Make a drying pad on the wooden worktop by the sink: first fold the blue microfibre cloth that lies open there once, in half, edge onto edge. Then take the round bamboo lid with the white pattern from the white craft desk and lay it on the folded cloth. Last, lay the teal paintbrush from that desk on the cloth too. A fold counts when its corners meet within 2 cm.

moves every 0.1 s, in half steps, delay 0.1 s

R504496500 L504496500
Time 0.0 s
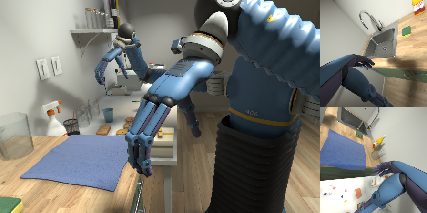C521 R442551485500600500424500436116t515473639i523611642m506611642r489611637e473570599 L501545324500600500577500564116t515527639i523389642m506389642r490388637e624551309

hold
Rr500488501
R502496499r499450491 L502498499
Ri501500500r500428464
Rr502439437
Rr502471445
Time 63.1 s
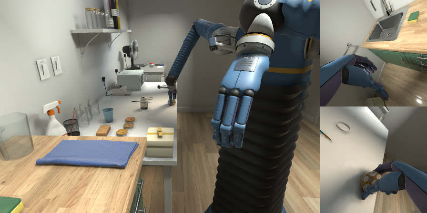C521 R519641638498600493526507596042t515515645i523572642m506572641r491533564e577491660 L533547339504600506557493582070t515501643i523416642m506416642r489415638e659500308

R499496494t500509500i500494499m500495499
R502496495t500509501i500494500m500494500r500501498
Rt500510500i500493500m500494500
Rt500510500i500493500m500493500r500501498
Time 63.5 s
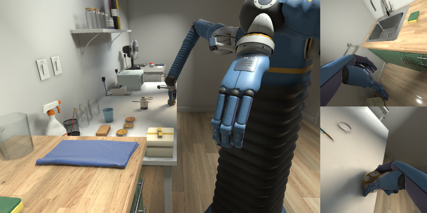C521 R519641637498600493526507596028t515524645i523566641m506566640r491534562e576491660 L533547339504600506557493582070t515501643i523416642m506416642r489415638e659500308

Rt500506499r500501498
Rt500503500r500501497
Rt500502500i500499500m500497499r500500499
R502494499t500501500i500501500m500500499r500500501
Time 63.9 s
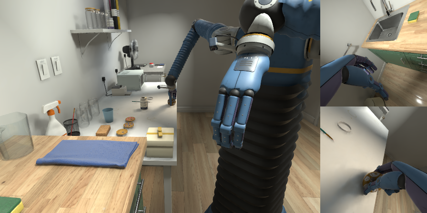C521 R519641637498600493526507596021t515526645i523561641m507563641r491535559e576491660 L533547339504600506557493582070t515501643i523416642m506416642r489415638e659500308

R501492497t500495499i500500501m500498501r500496513e507506501
R501492497r500496514e505502502
R501492497t500497500m500501501r500498510e503502501
R500492496i500496500r500500501e498498501
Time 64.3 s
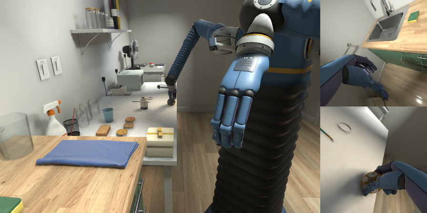C521 R519640637498600493526507596024t515523644i523561642m507562642r491531570e577491661 L533547339504600506557493582070t515501643i523416642m506416642r489415638e659500308

R500494496t500507500i500498499m500497498r500501498
R500494496t501515500i499495498m499492497r500500496
Rt501521499i499493497m499489496r500500496
R504494498r500500496
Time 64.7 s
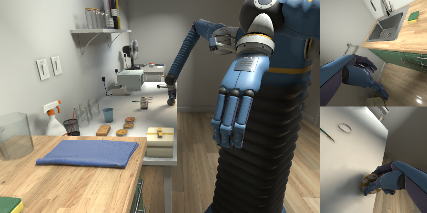C521 R518639636498600493526507596018t515527645i523559641m506560641r491532570e577491661 L533547339504600506557493582070t515501643i523416642m506416642r489415638e659500308

Rt501516499i499491497m500491497r500500496
R502492499t501516499i499490497r500501496
R502492499r500501496
Rr500501497
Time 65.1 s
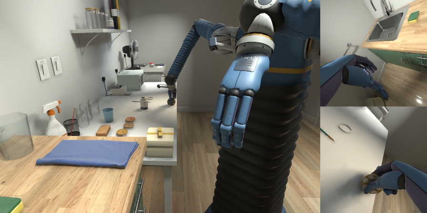C521 R518639636498600493526507596015t515529645i523558641m506559641r491532564e577490660 L533547339504600506557493582070t515501643i523416642m506416642r489415638e659500308

Rr500501497
Rr500501497
hold
Rr500502498
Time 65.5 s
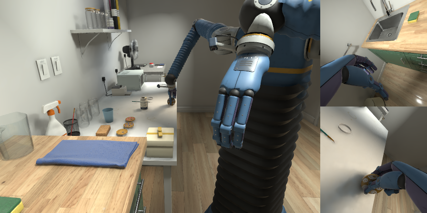C521 R518638636498600493526507596015t515529645i524558642m506559641r491533560e578490660 L533547339504600506557493582070t515501643i523416642m506416642r489415638e659500308

R500488500
R498474501
R496458502e522480499
R493446503e530478497
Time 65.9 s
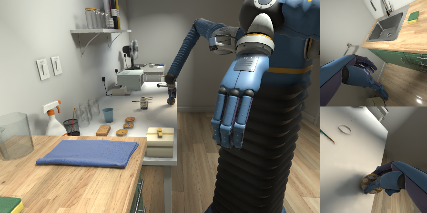C521 R518636636498600493526507596015t515529645i524558642m506559641r491535558e578489660 L532547339504600506557493582070t515501643i523416642m506416642r489415638e659500308

R493448503e525476497
R495458503
R498474501
R500488500
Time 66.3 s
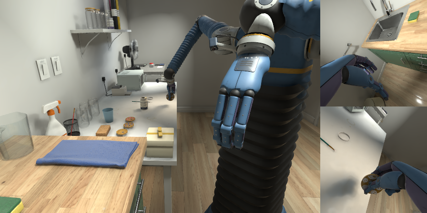C521 R516627636498600493526507596015t515529645i524558642m506559641r491535558e584484660 L533547339504600506557493582070t515501643i523416642m506416642r489415638e659500308

hold
hold
hold
R492488497500496500500
